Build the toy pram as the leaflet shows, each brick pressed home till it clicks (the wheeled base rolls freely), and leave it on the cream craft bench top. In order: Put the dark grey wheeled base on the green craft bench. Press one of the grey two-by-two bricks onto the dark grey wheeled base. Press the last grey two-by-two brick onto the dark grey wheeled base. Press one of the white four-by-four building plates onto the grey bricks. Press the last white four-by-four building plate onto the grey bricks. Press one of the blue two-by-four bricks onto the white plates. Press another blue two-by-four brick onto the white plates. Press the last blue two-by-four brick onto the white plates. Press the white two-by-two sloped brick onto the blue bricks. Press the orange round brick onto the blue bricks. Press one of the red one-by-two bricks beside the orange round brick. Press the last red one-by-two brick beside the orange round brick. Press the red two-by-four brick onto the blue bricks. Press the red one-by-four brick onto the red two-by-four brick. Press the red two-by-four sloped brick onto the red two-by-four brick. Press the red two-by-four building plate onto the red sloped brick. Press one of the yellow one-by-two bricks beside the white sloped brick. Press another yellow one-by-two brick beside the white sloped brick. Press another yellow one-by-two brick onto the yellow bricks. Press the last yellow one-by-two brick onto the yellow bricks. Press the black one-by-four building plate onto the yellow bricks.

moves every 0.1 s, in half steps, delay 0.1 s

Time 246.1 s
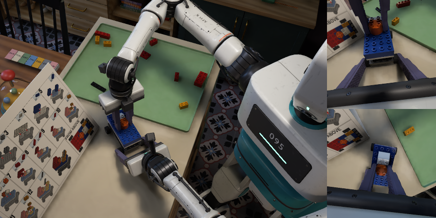C554 R480755414499600502584500554031e516682483 L488775408461569561585501553090e558714305

R504504502
R502504503
R498504504
R498506501
R502506499
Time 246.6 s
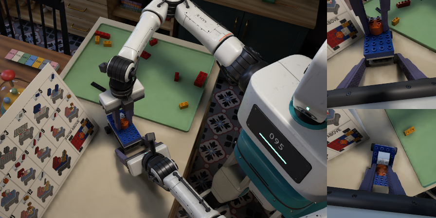C554 R480755414499600500584501554031e517683484 L488775408460569561585501553090e558714305

R502510499
R502514499
R503516501
R503516501
hold
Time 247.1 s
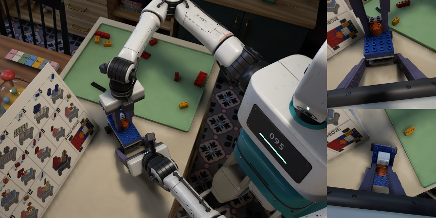C554 R481756414499600501584500554031e516682483 L488775408460569561585501553090e558714305

hold
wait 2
R500510500
R499504498
R499502498
hold
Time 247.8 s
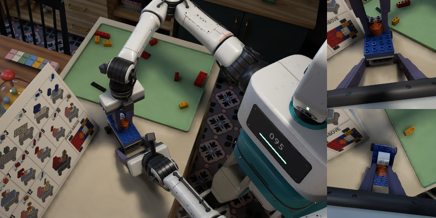C554 R481756414499600501584500554031e516682483 L488775408460569561585501553090e558714305

hold
R500506500
R500508500
R500512500
hold
R500516500
hold
R502518499
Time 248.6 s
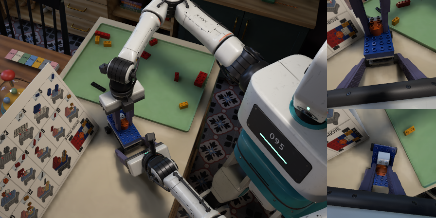C554 R481756414499600501584500554031e516682483 L488775408461569561585501553090e558714305

R503520501
hold
R501520502
hold
hold
hold
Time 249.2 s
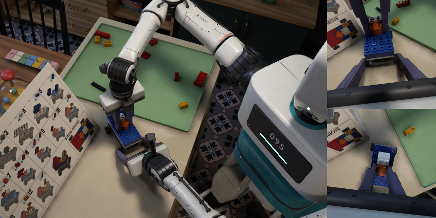C554 R481756414499600501584500554031e516682483 L488775408460569561585501553090e558714305

R501518502
R500510500
R498504501
R497502499
hold
R499502498
